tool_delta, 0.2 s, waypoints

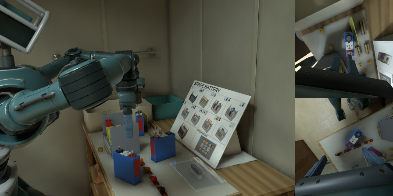R -74 286 814, -1 100 0, -13 0 99, 110. L -83 331 1305, -1 100 -1, 97 1 -24, 20. Base. Camera 1289, -1 23 97, 100 5 0

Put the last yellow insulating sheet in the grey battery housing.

R500500500 L551510501499501463500 B500500500
